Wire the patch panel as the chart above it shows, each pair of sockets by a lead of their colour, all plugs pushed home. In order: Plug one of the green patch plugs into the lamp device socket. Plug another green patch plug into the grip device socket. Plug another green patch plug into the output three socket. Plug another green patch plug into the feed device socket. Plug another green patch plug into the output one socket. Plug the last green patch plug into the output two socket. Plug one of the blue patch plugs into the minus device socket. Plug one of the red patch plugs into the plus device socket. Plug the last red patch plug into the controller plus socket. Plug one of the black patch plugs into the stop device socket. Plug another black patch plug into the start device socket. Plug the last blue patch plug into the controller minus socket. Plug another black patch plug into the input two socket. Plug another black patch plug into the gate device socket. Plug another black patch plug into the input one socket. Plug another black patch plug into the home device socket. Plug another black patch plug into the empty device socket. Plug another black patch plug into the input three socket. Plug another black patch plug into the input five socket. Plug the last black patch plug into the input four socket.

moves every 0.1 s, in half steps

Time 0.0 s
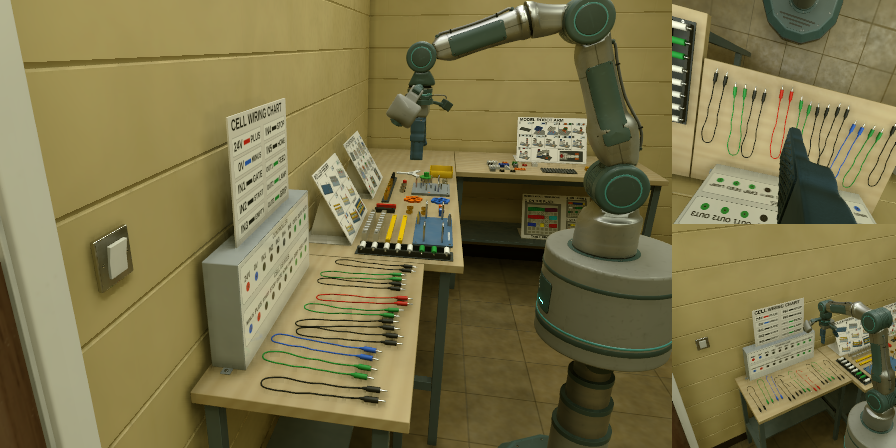C519 R556567582500600501477500403090e648481565

R502498500
B504500499
B515501496
B529502492
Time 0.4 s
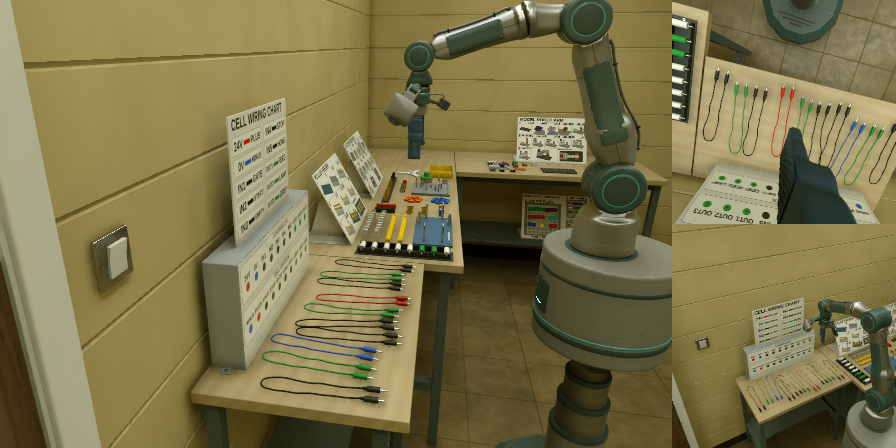C519 R553567583499600501477500403090e645481566

B541503489
B551503487
B556503486
B557504485
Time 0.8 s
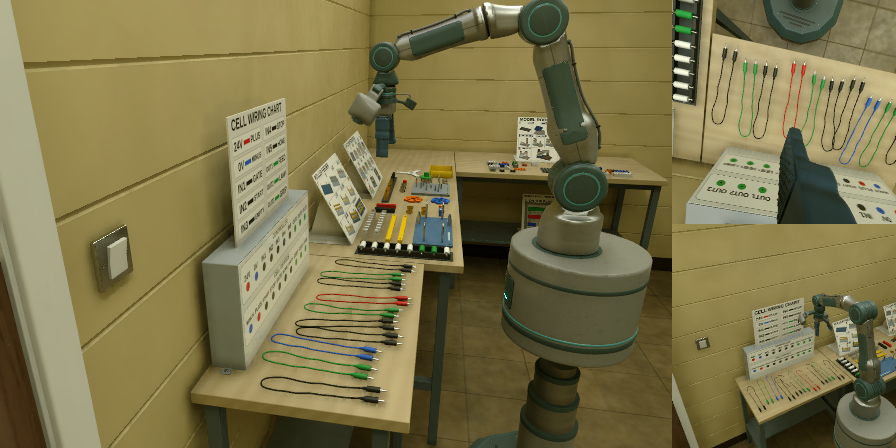C519 R532567593500600500473500404090e625482571

B554504486
B547503488
B536502490
B522501494
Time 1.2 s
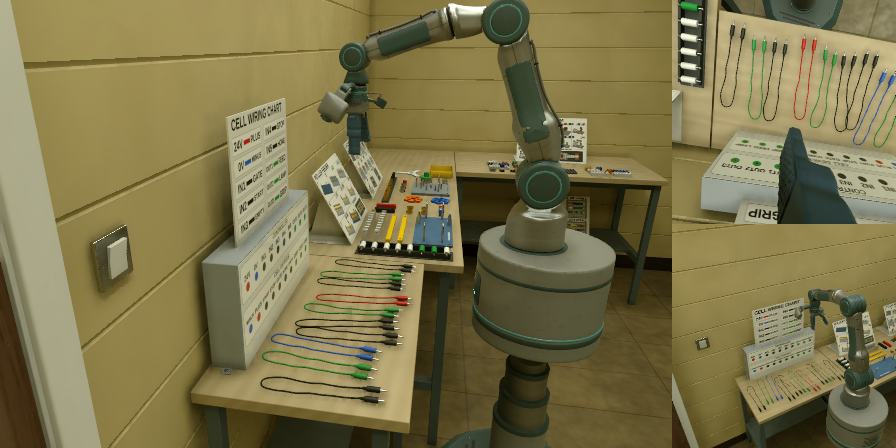C519 R515567601500600500470500405090e607481576

hold
hold
hold
hold
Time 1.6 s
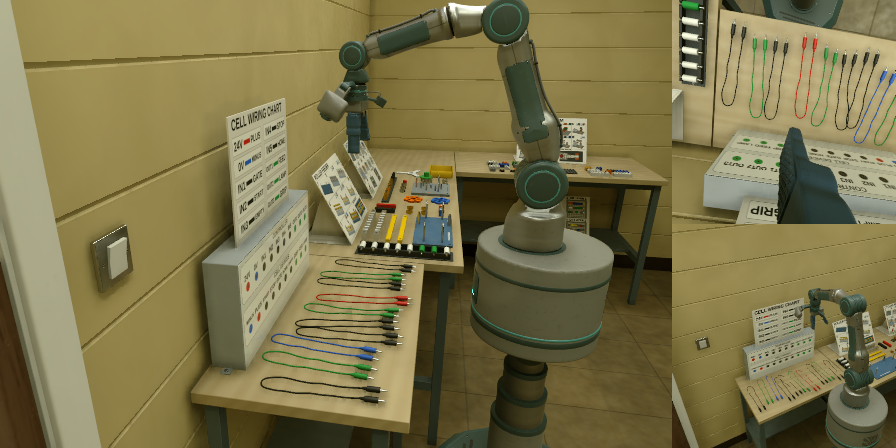C519 R515567601500600501470500405090e605481577

hold
hold
hold
hold
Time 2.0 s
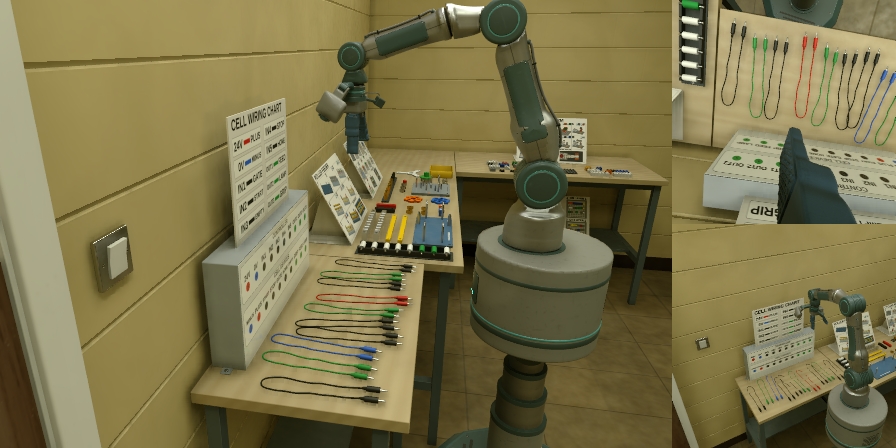C519 R515567601500600500470500405090e605481577

R502498499 E512511
E538536
E570566
E594589
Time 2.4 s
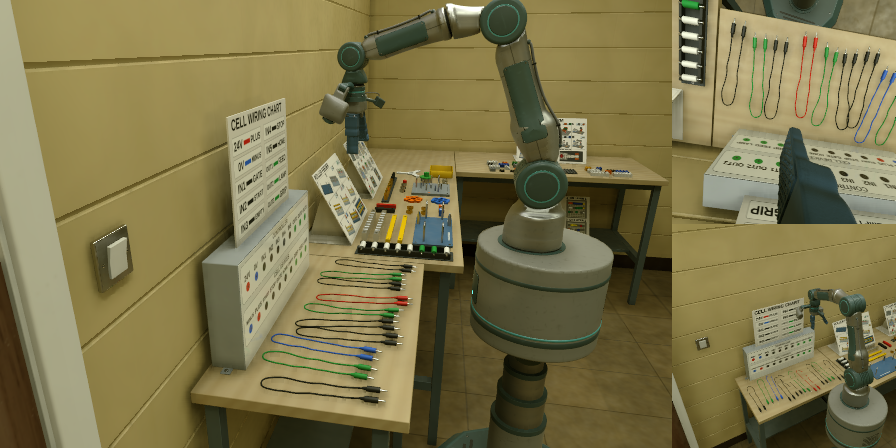C519 R515567601500600500470500405090e605481577

E600595
E585580
E554551
hold
